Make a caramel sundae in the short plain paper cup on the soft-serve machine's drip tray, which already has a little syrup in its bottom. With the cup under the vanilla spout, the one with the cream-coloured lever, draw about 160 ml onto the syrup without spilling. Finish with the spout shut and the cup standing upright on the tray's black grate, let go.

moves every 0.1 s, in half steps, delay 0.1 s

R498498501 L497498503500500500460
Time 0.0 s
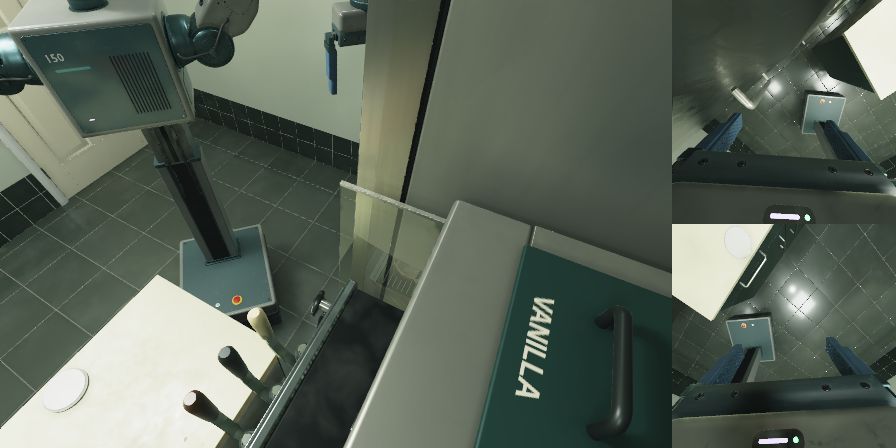C551 R297618342500600500404500472110e255511404 L512580394500600500404500473110e486515481

L497500503494498499460
L494502499484496500460
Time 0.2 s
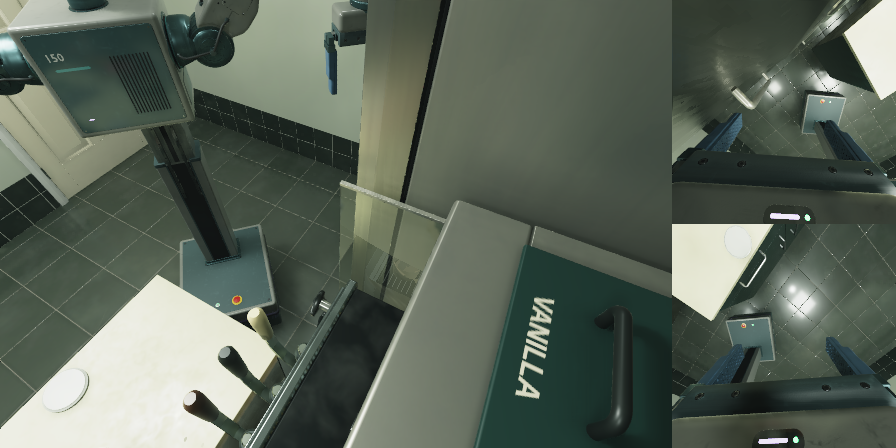C551 R297618342500600500404500472110e255511404 L512580394500600500404500472110e486514481

L492508499473494502500
L484512500463494505500
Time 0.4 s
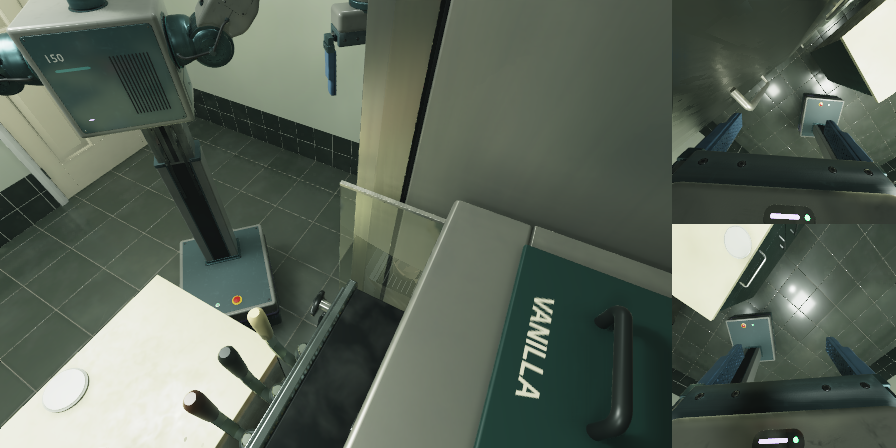C551 R297618342500600500404500472110e255511404 L511581393500600495404499471109e487515482

L477520501455494509460
R499496506 L470524499453496513468
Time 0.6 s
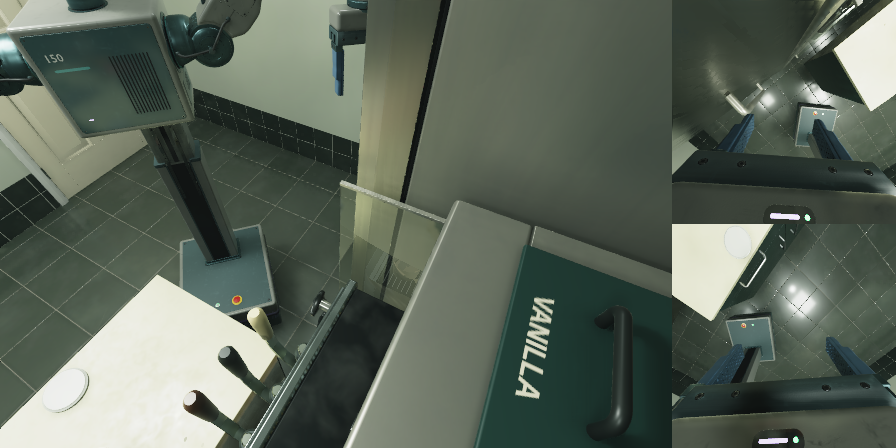C551 R297618342500600500404500472110e255511404 L510582393499599485405494470067e490519488

L459528495450498515500
L451532491452502517500
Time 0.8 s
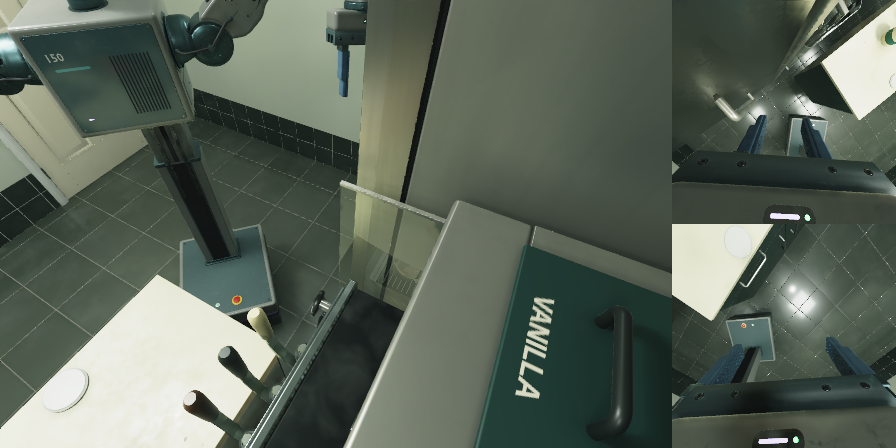C551 R297618343500600500404500472110e255511404 L508584393495596472406487470046e495526496

L446534485454506517500
L444534479459510516500
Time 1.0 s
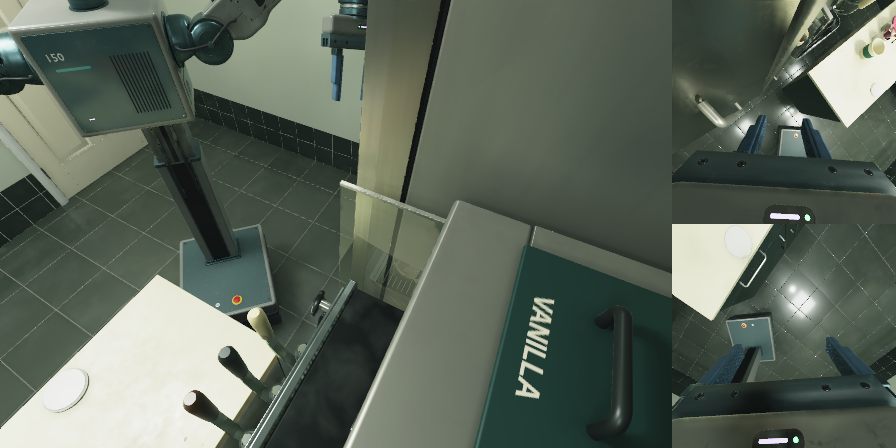C551 R297618343500600500404500472110e255511404 L504587392491591459406478473046e502538504

L445532475466512513500
L449528473471512509500
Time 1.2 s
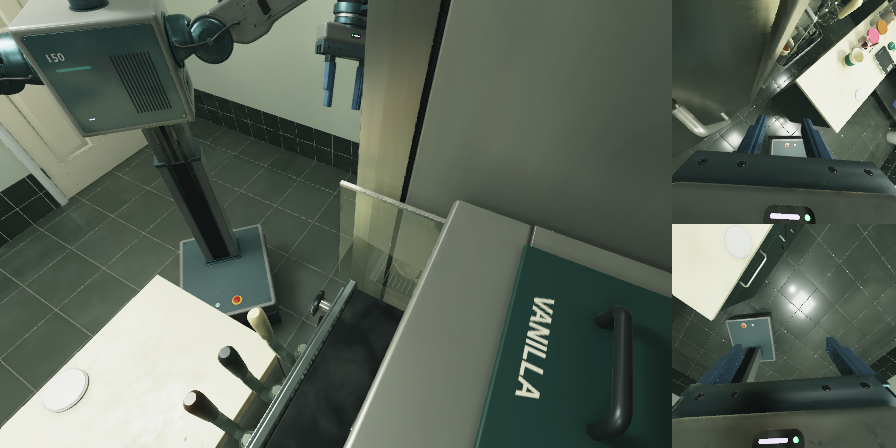C551 R297618343500600500404500472110e255511404 L500590391485585450407471478046e509553508

L453522472475510505500
L456518469477508504500
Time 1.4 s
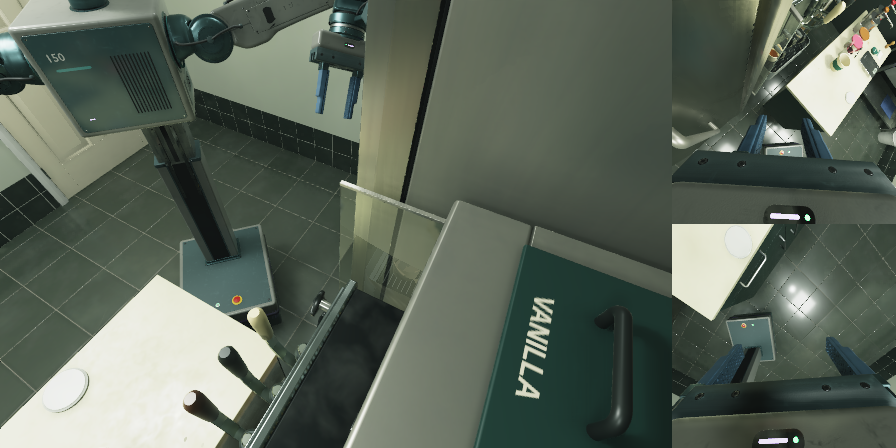C551 R297618342500600500404500472110e255511404 L496593388482581444407467484046e514567507

L462516470480508501500e530648452
L467512467482506500500e528674424
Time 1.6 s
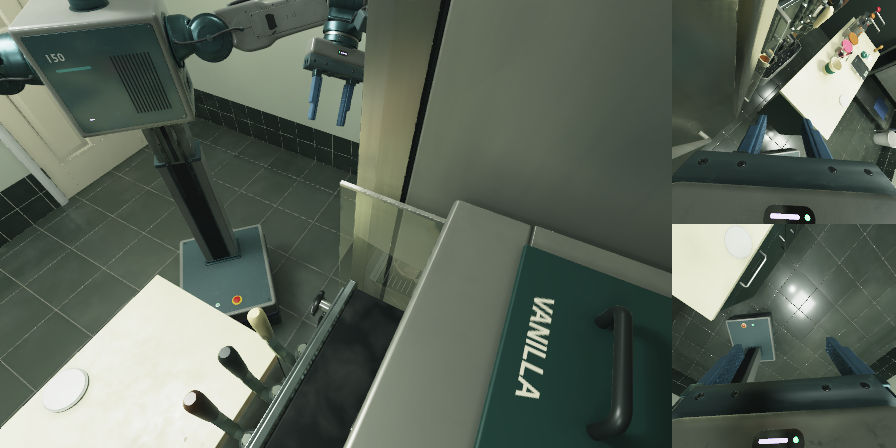C551 R297618342500600500404500472110e255511404 L493594386480577439407466488046e517577505

L472510463480504498500e517664411
L474510454480502498500e507650403
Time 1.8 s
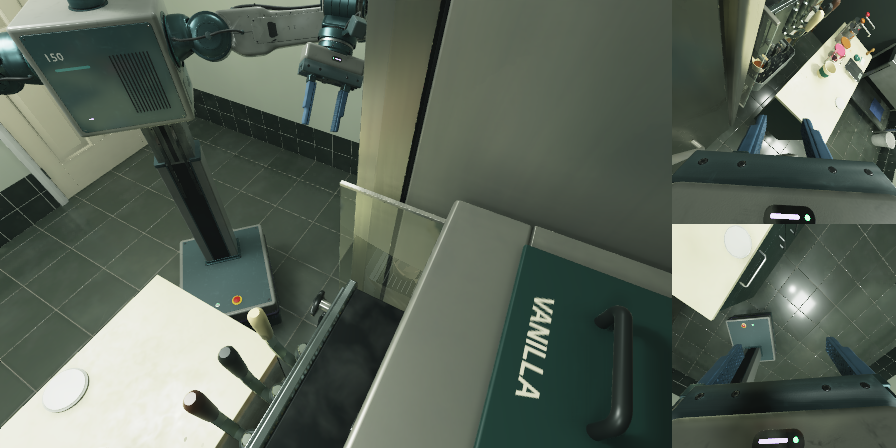C551 R297618343500600500404500472110e255511404 L490595383478573436407465491046e519590500

L472508445479500497500e497642393
L471504433479498497500e482648366
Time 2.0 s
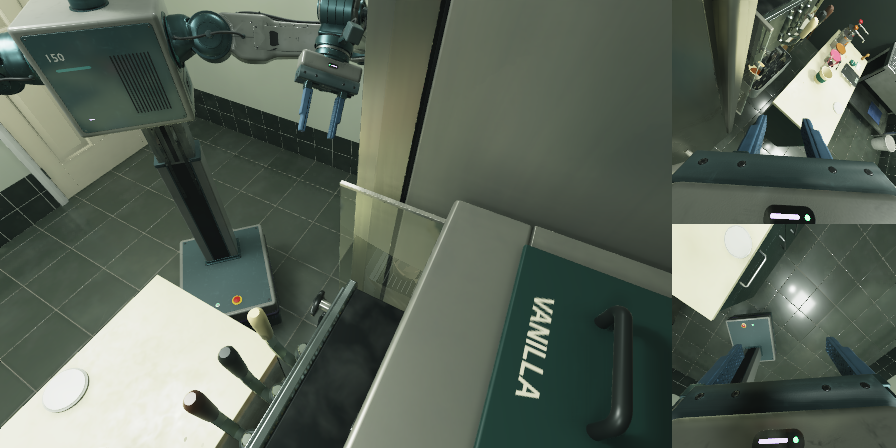C551 R297618342500600500404500472110e255511404 L489597379478570432407465494046e520603493

L469500422478494495500
L469494406479488497500
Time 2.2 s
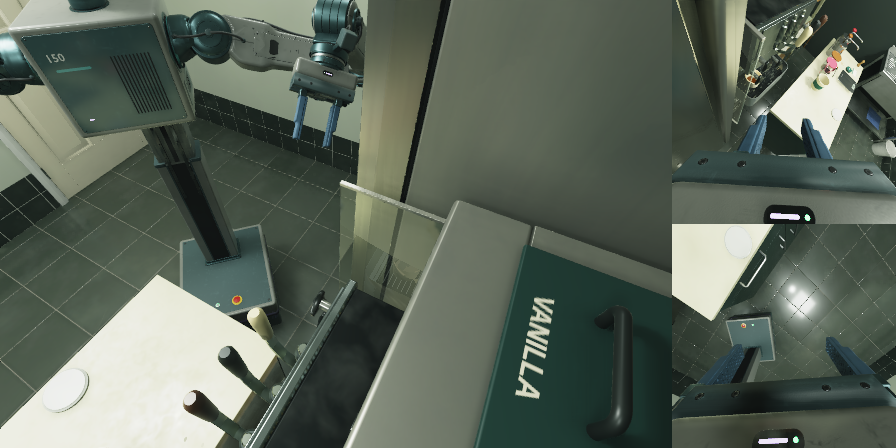C551 R297618342499600500404499472110e255511404 L487597374479566428406466495046e520614484

L470490395479482499500
L472486385481476503500
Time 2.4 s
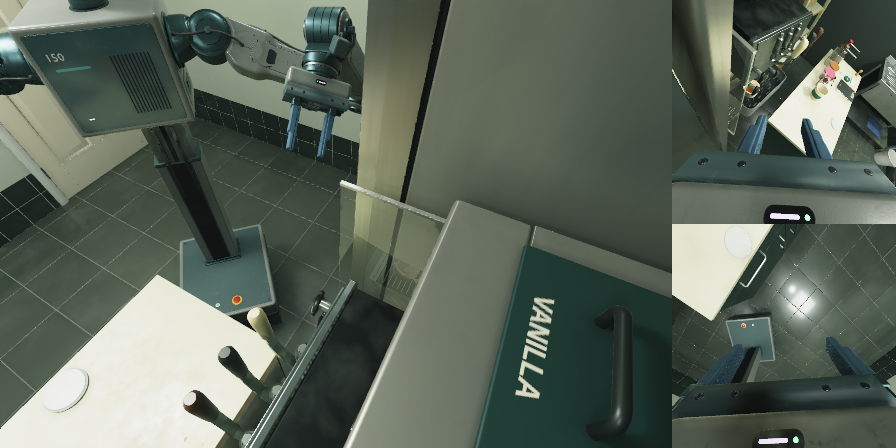C551 R297618343500600500404500472110e255511404 L484597366482562423406466495046e516626470

L473486380487470506500
L470486377492464509500
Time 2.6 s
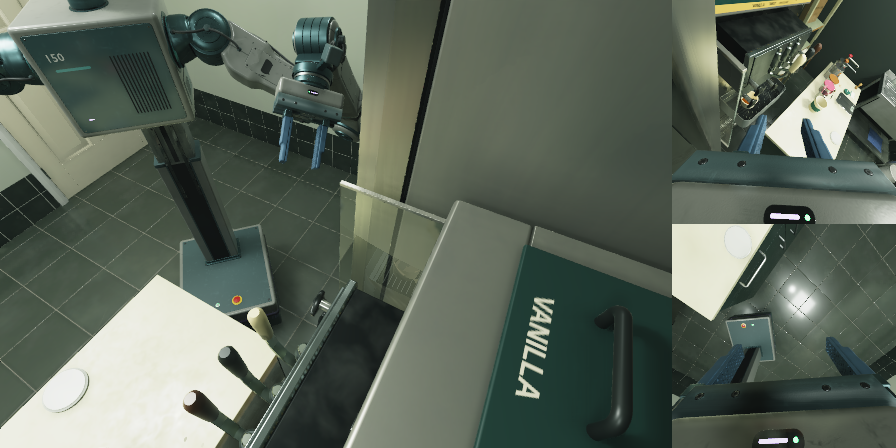C551 R297618342499600500404499472110e255511404 L482596357487557419407465490046e509637454

L466490378500460513500
L460494380507458515500
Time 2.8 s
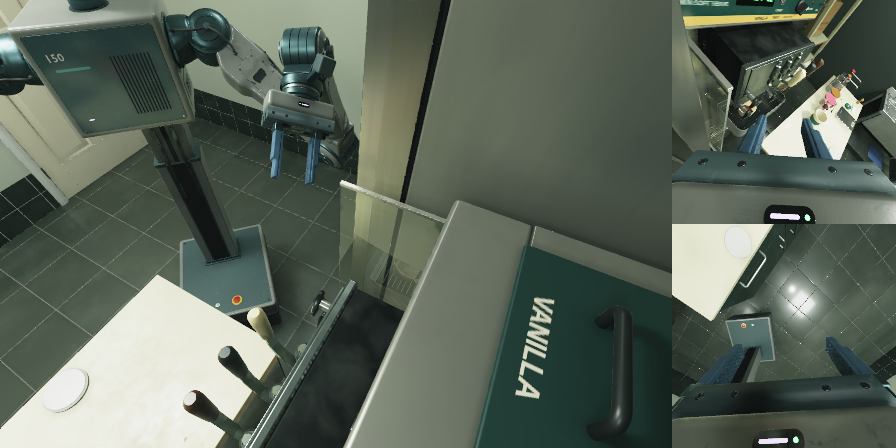C551 R297618342499600500404499472110e255511404 L480595346493555417409462482046e499644436

L455500384514456517500
L450508390520456515500
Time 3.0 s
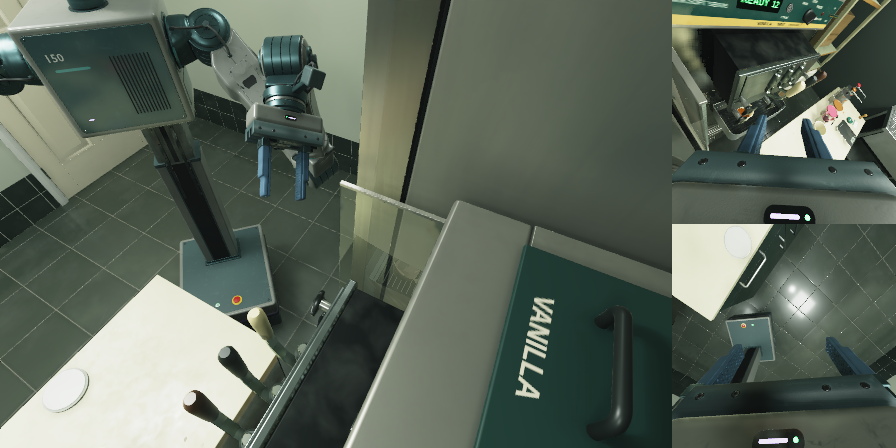C551 R297618342499600500404499472110e255511404 L477595336500557418414458471046e485647419

L448514397525456511500
L449516404526456507500
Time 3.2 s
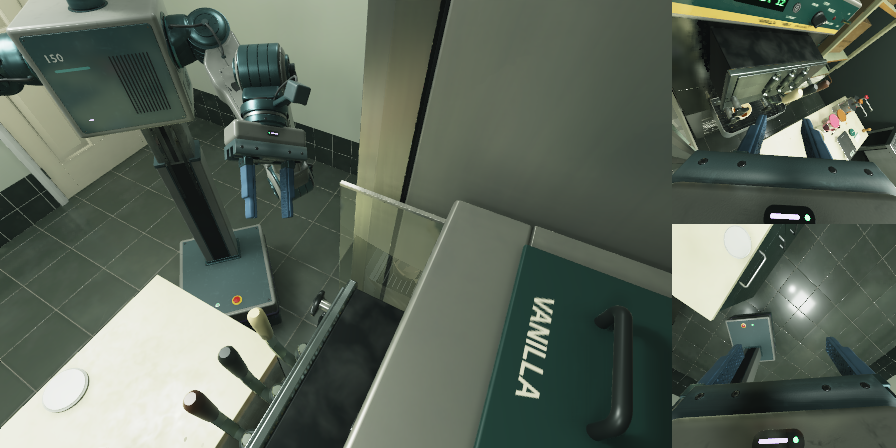C551 R297618342500600500404500472110e255511404 L473596327507562422420456459046e470646406

L450516412528456500500
L456518425530458493500
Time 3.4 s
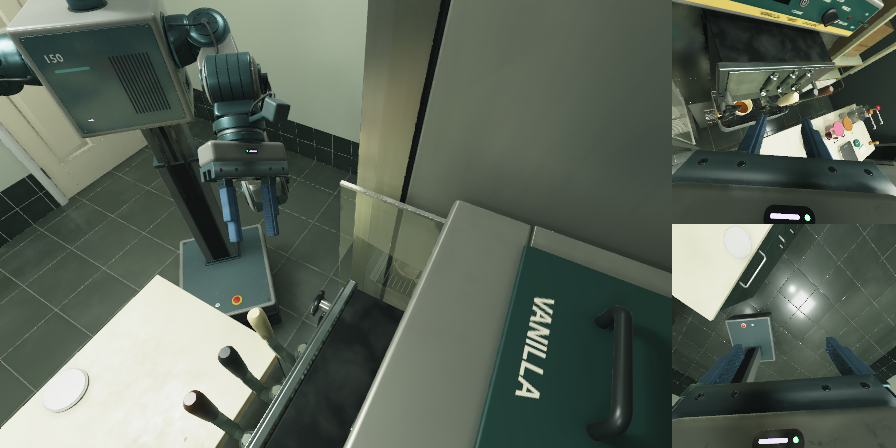C551 R297618342500600500404500472110e255511404 L469597319515567428427458446046e456644396

L462520438531460487500
L469520450530464480500
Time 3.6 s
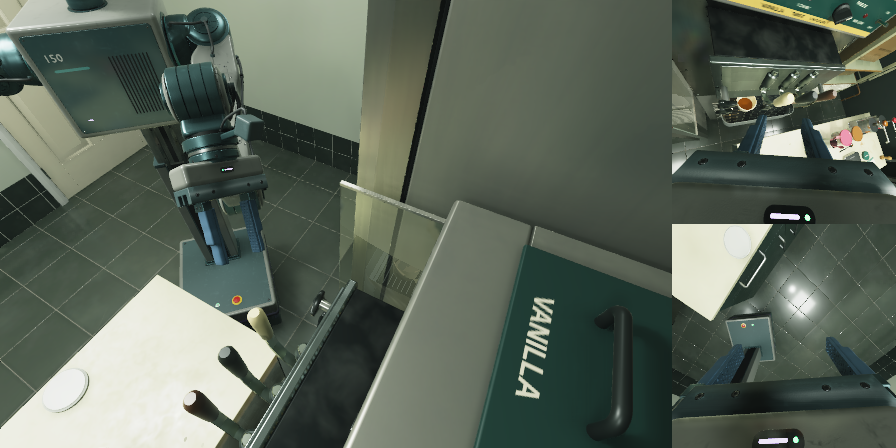C551 R297618342500600500404500472110e255511405 L465599313524573436433465435046e443640389

L478516458531466474500
L489510462528470469500
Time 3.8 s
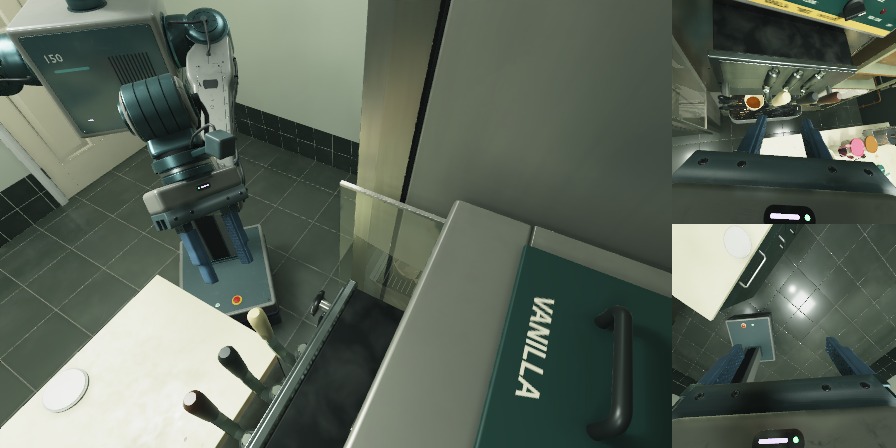C551 R296618342500600500404500472110e255511405 L462600308534577445438474426046e434636385

L497504466526474465500
L502502475520480468500
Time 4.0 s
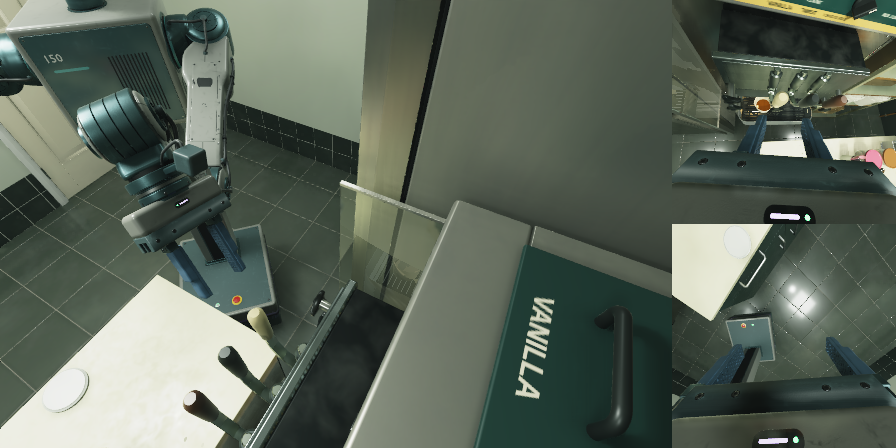C551 R296618342500600500404500472110e255511405 L461601305545577455443485419046e427633382

L506498482515486474500
L506498492507492484500
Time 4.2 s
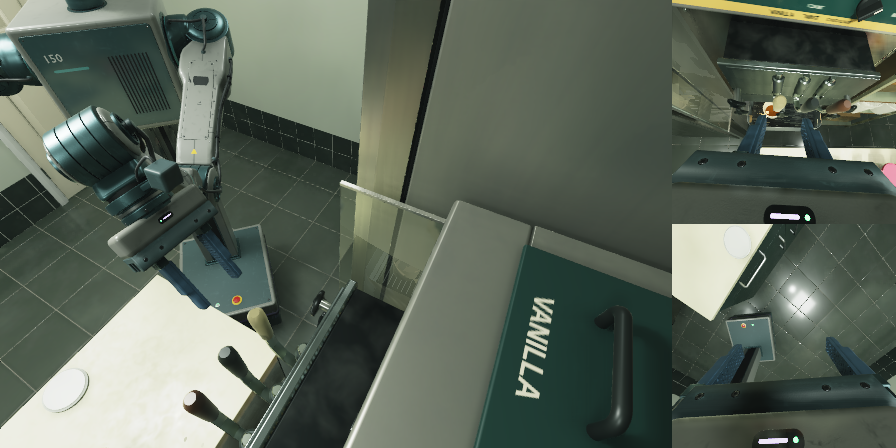C551 R296618342500600500404500472110e255511405 L461602303554575462447495415046e422630381

hold
hold
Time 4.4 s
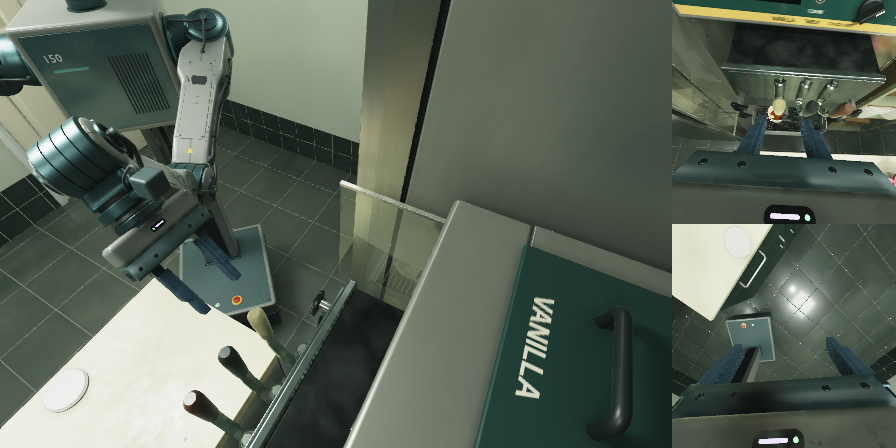C551 R297618342500600500404500472110e255511405 L461602302558574465449499414046e420629380

hold
hold
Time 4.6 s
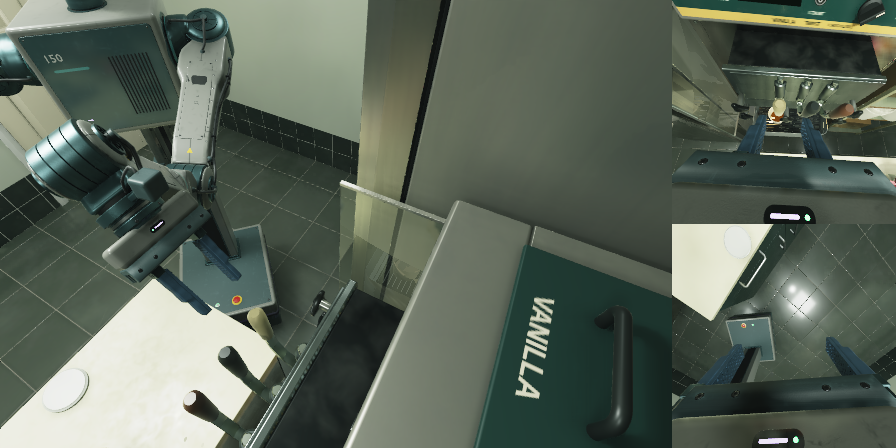C551 R297618342500600500404500472110e255511405 L461602302559573465449500414046e420629381

hold
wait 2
L502496506
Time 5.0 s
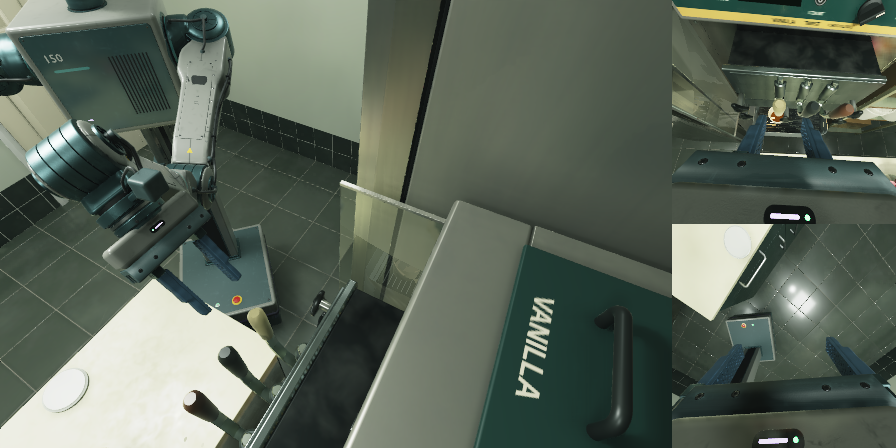C551 R297618342500600500404500472110e255511405 L461602301559573465449500414046e419629381

L504494507
hold
hold
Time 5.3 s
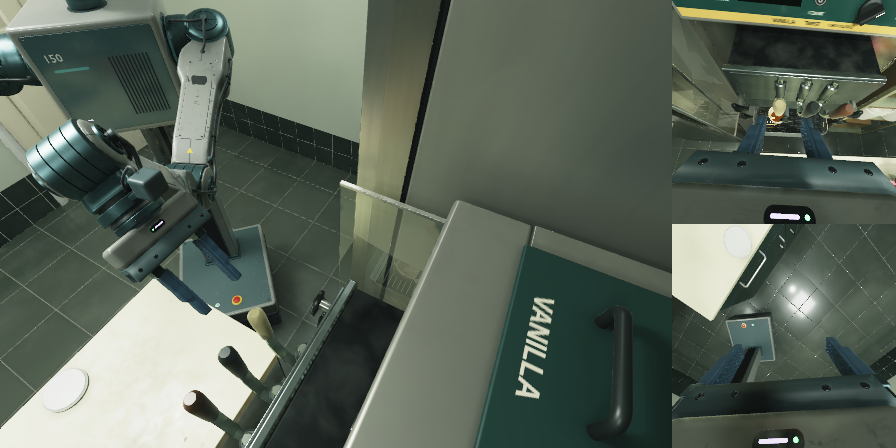C551 R297618342500600500404500472110e255511405 L461601302559573465449500414046e419629381

hold
L507502502
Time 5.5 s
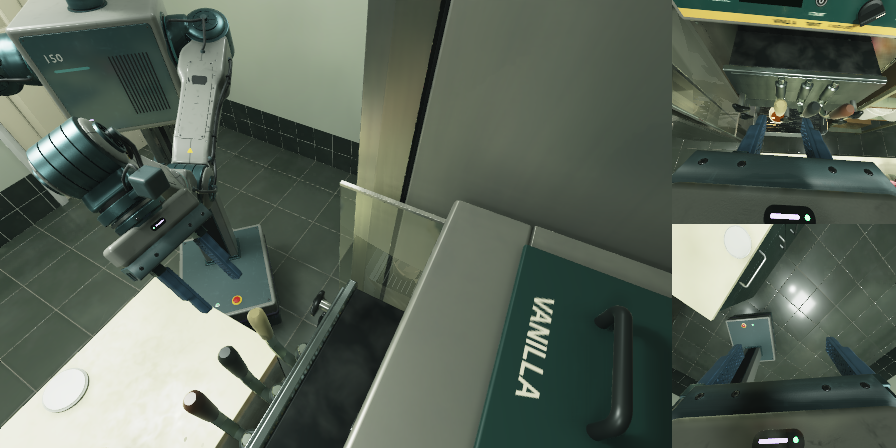C551 R297618342500600500404500472110e255511405 L461601302559573465449500414046e420629381

L526524497502498499500
L548548489502496499500
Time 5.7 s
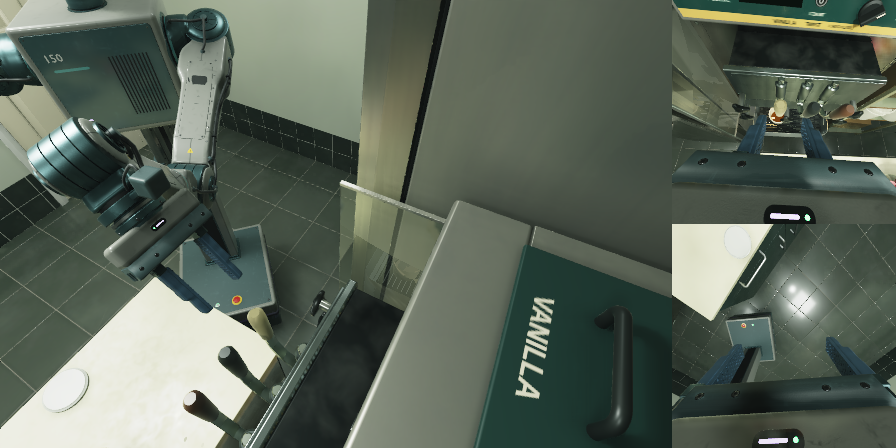C551 R297618342500600500404500472110e255511405 L462601302559573465449500414046e420629381

L563564482
L566568476500496500500
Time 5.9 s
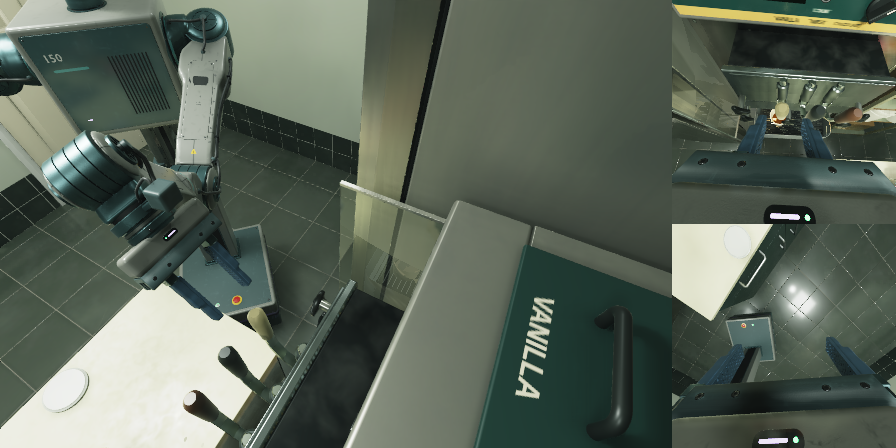C551 R296618342500600500404500472110e255511405 L465606301559573466450501413046e422630381

L557560478
L544550481
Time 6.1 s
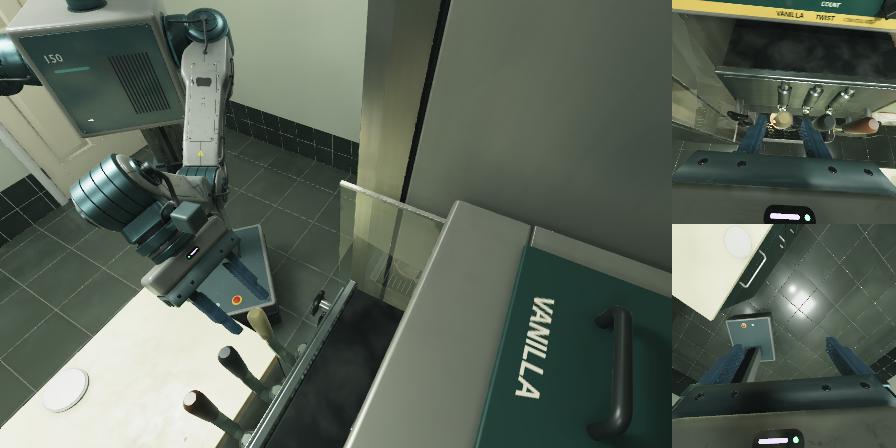C551 R297618342500600500404500472110e255511405 L471612298560573467451501413046e425632382

L531536487
L520524493
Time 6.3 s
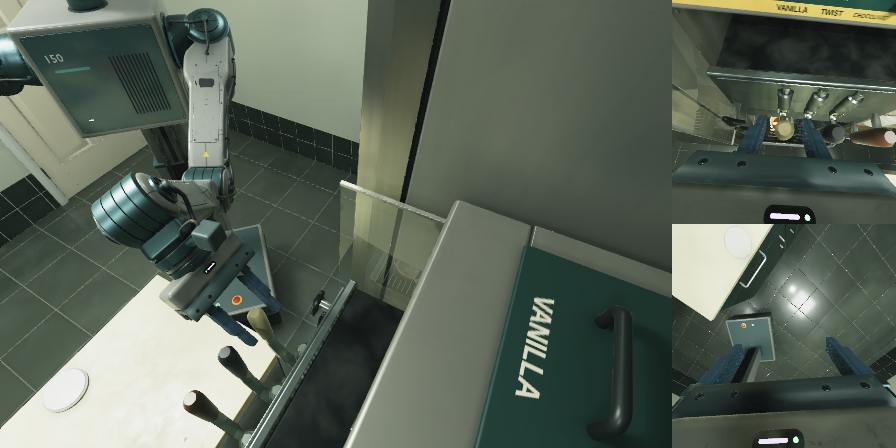C551 R297618342500600500404500472110e255511405 L474616296560573467451501413046e428633383

L513512497
hold
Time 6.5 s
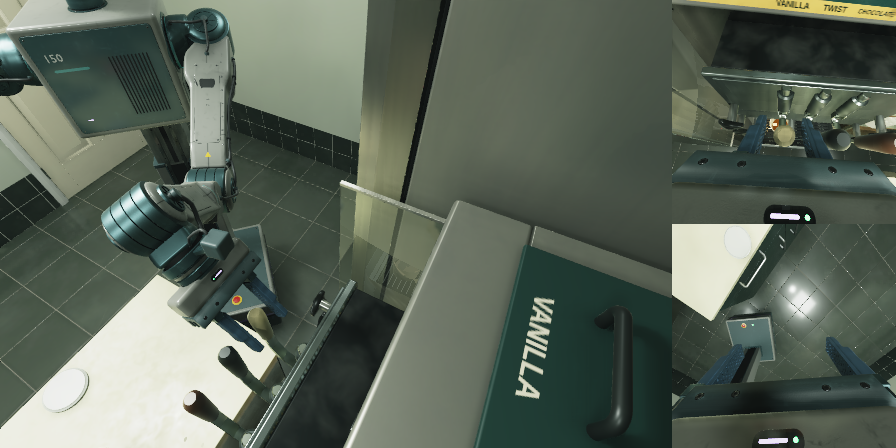C551 R297618342500600500404500472110e255511405 L476618296560573467451501413046e429634383

hold
L503498503500500500460
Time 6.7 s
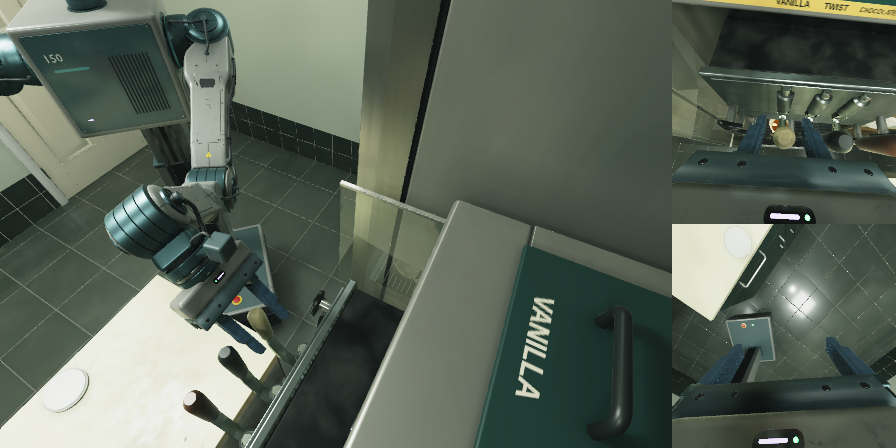C551 R297618342500600500404500472110e255511405 L476618295560573467451501413046e430634383

L503496503500500500460
L501496504500500500460
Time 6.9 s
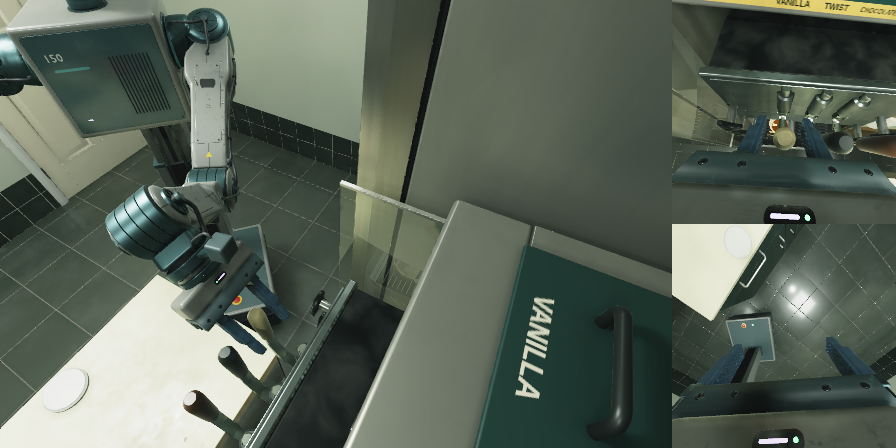C551 R297618342500600500404500472110e255511405 L476618295560573467451501413046e430634383

L500496503500500500463
hold
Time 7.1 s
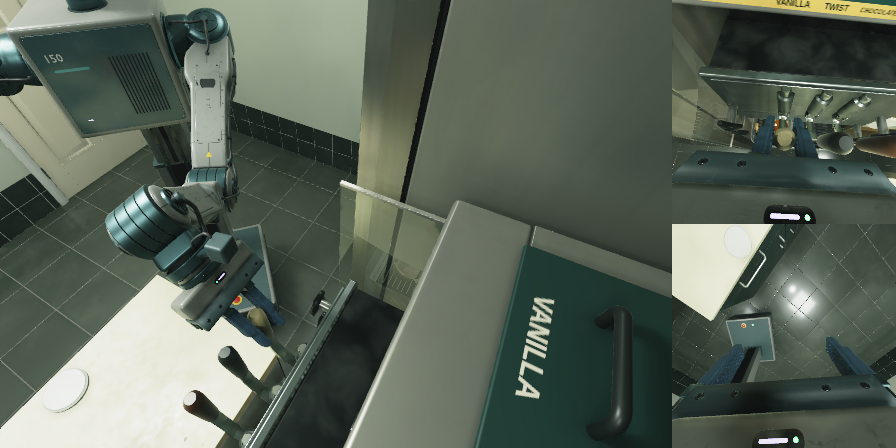C551 R297618342500600500404500472110e255511405 L476618295560573467451501413023e430634383

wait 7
L498496504
hold
hold
L488506510500500503500
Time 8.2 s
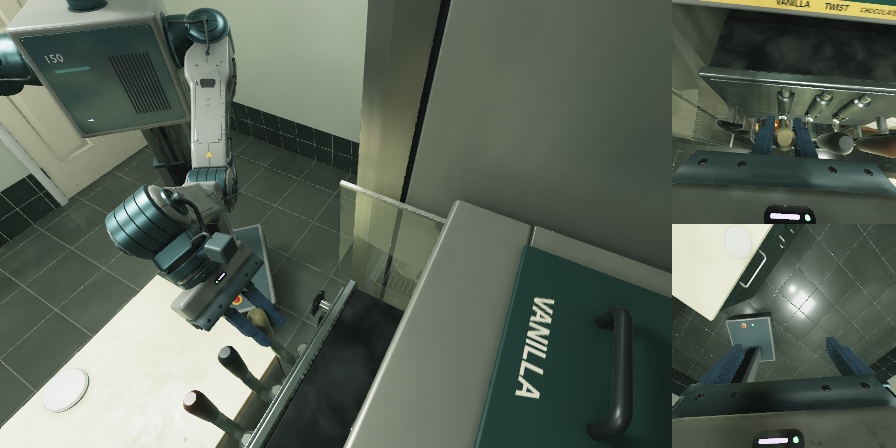C551 R297618342500600500404500472110e255511405 L476618295560573467451501413023e430634383

L473516517
L459534526501500504500
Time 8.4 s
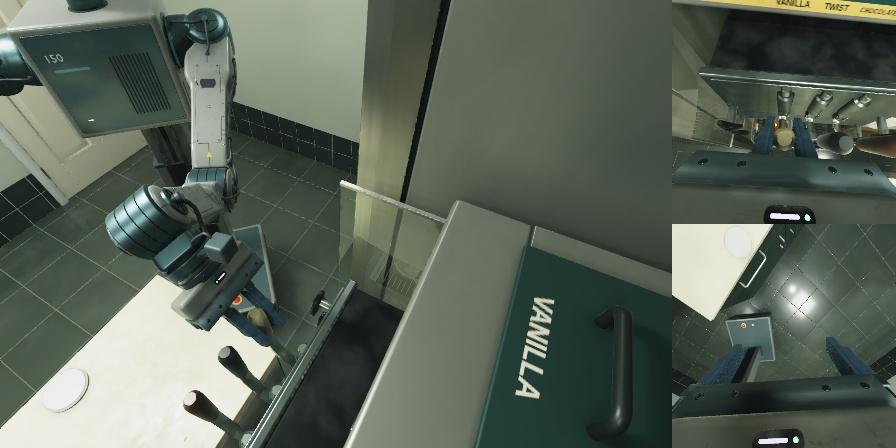C551 R297618342500600500404500472110e255511405 L476618295560573467451501413023e429634383

L452546530502500506500
L452556530504500507500
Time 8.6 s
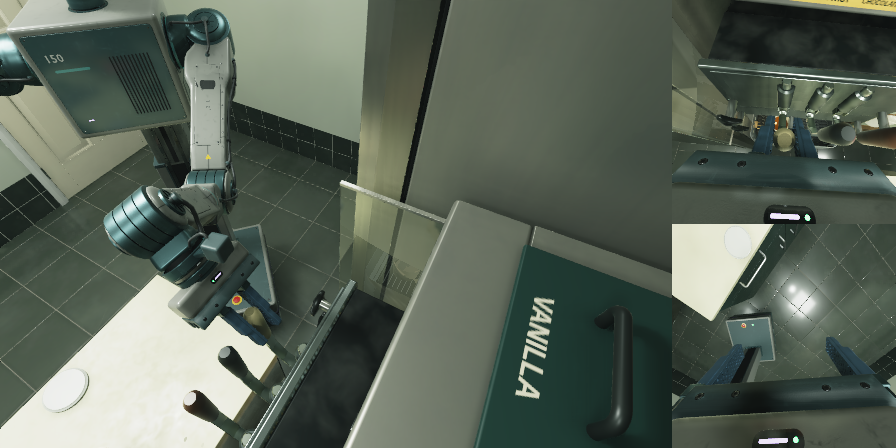C551 R297618342500600500404500472110e255511405 L474621297559573467451500413023e427637384

L458560527
L467554523504500505500
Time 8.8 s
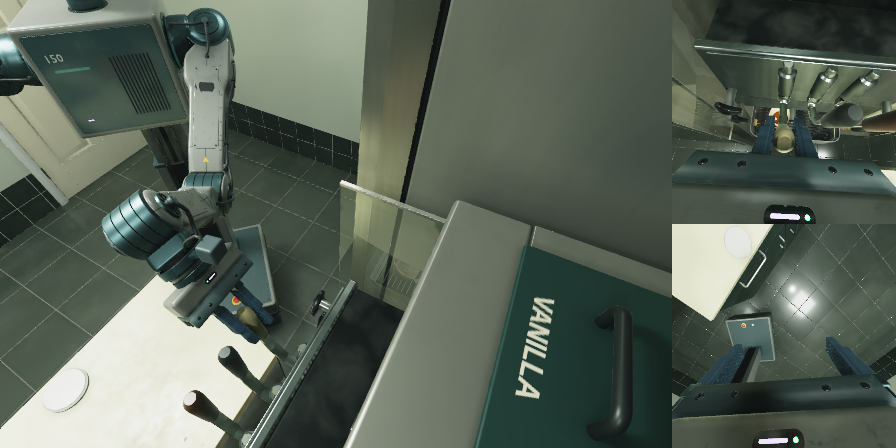C551 R297618342500600500404500472110e255511405 L470625299558574467451500413023e424641386

L474546519504500505500
L483530514
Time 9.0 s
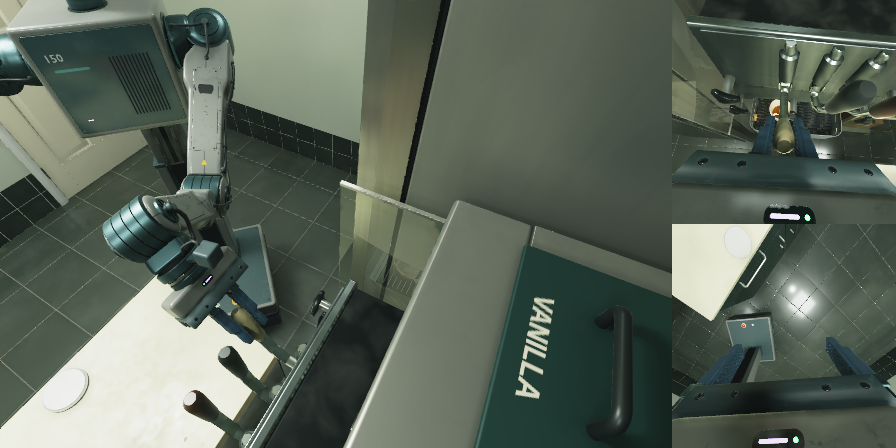C551 R297618342500600500404500472110e255511405 L467629300558575468451500413023e422644388

hold
L494508508
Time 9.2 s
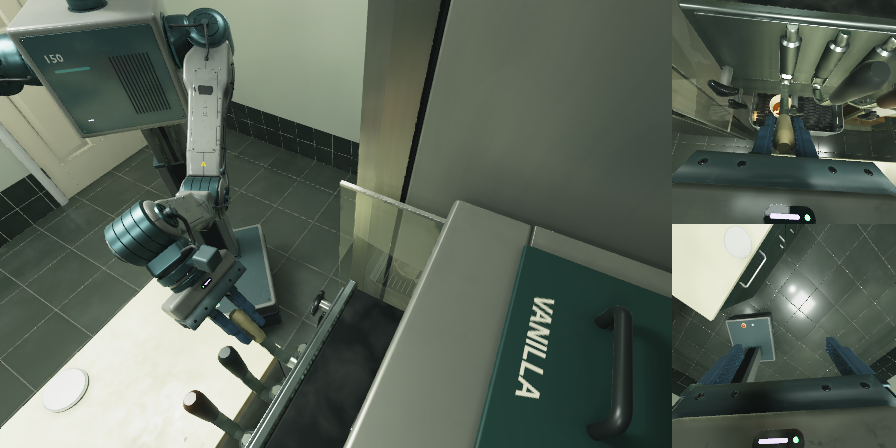C551 R297618342500600500404500472110e255511405 L466632301557576468451500413023e421646389

hold
hold
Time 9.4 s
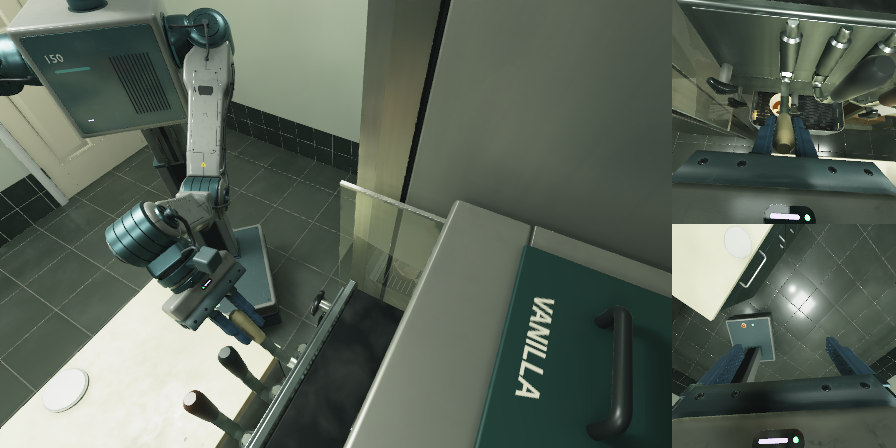C551 R297618342500600500404500472110e255511405 L466633301557576468451500413023e420646389

hold
hold
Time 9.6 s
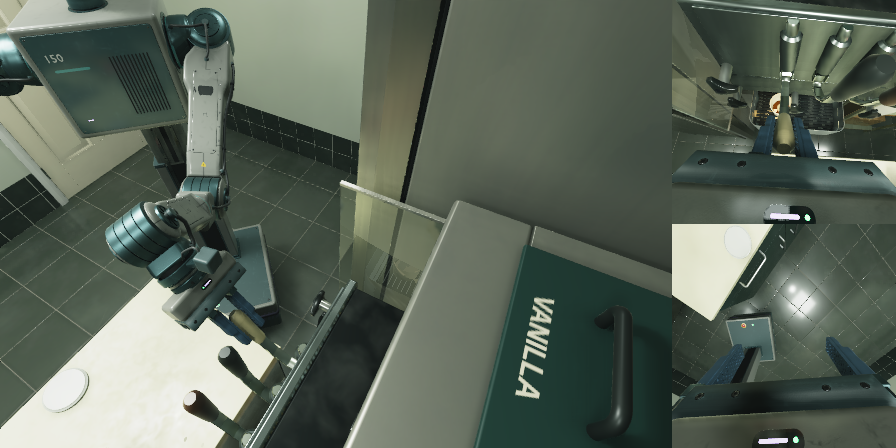C551 R297618342500600500404500472110e255511405 L466633301557576468451500413023e420646389

hold
hold
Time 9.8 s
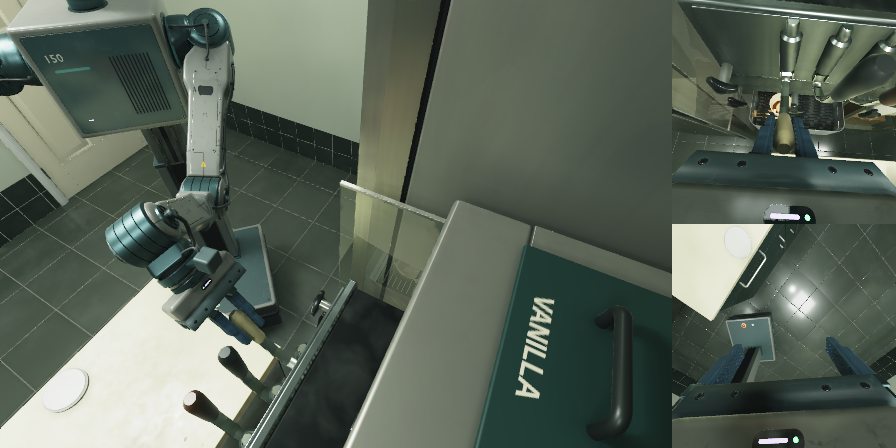C551 R297618342500600500404500472110e255511405 L466633301557576468451500413023e420646389

hold
hold
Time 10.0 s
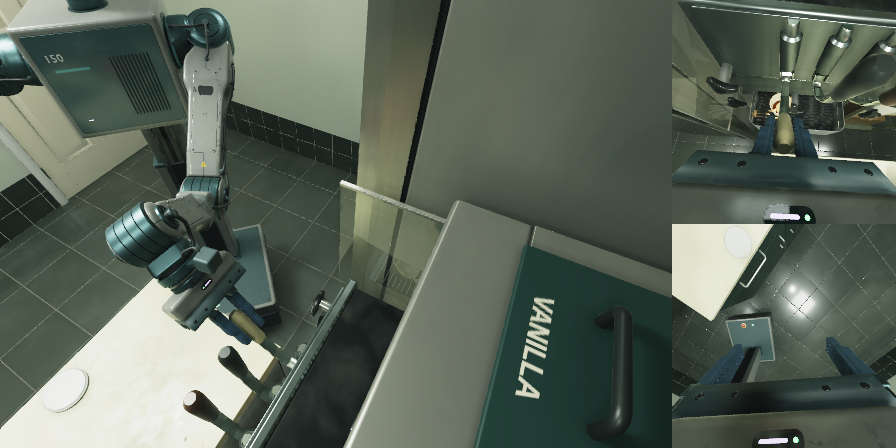C551 R297618342500600500404500472110e255511405 L466633301557576468451500413023e420646389

hold
hold
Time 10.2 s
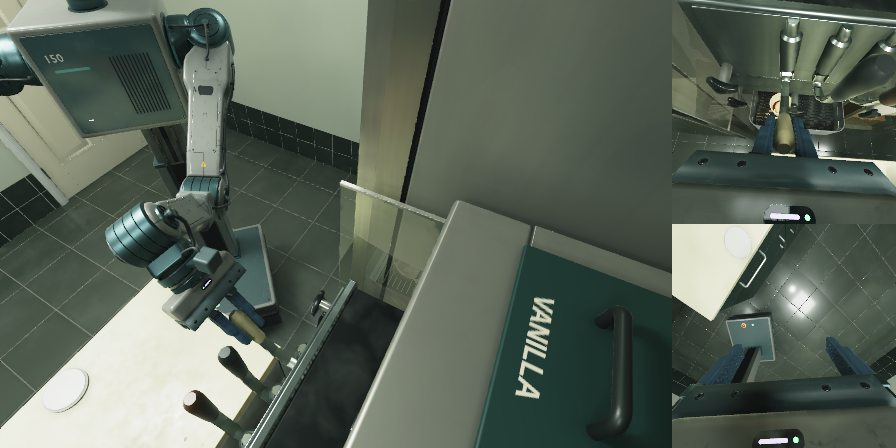C551 R297618342500600500404500472110e255511405 L466633301557576468451500413023e420646389

hold
hold
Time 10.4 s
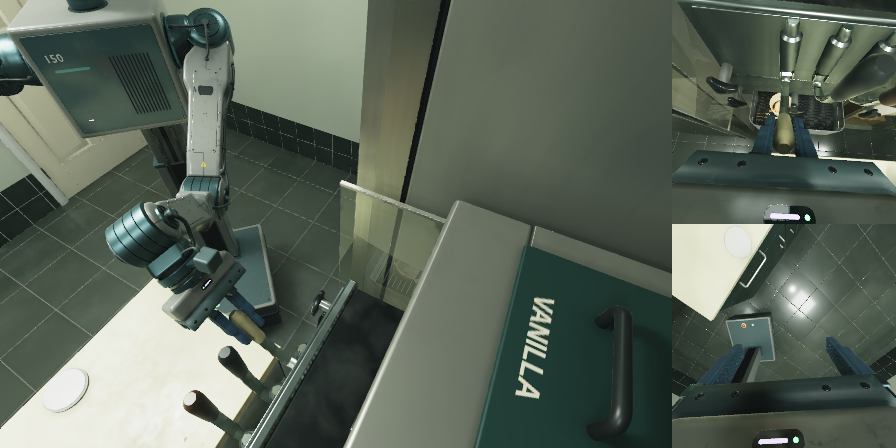C551 R297618342500600500404500472110e255511405 L466633301557576468451500413023e420646389

hold
hold
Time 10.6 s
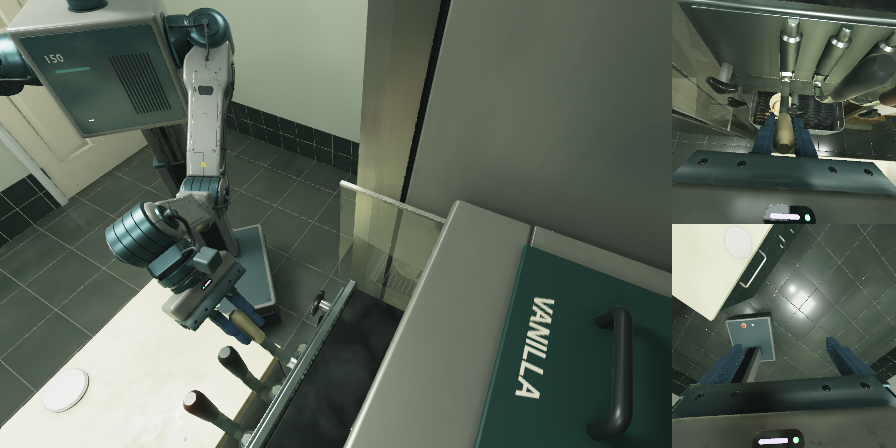C551 R297618342500600500404500472110e255511405 L466633301557576468451500413023e420646389

hold
hold
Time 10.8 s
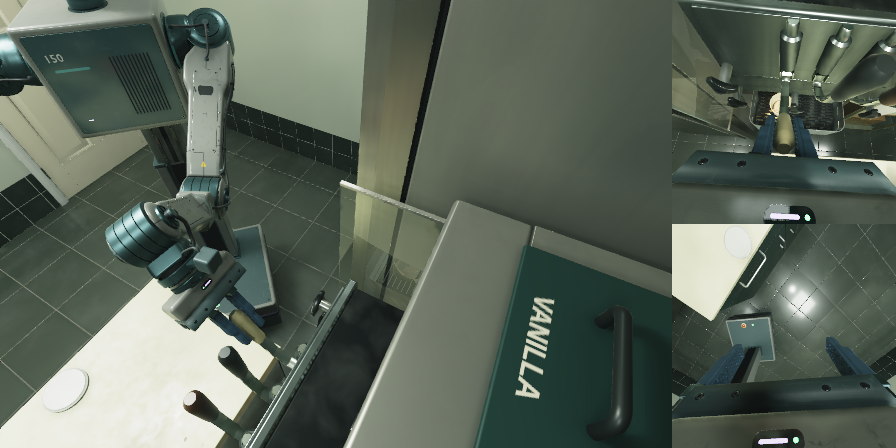C551 R297618342500600500404500472110e255511405 L466633301557576468451500413023e420646389

hold
hold
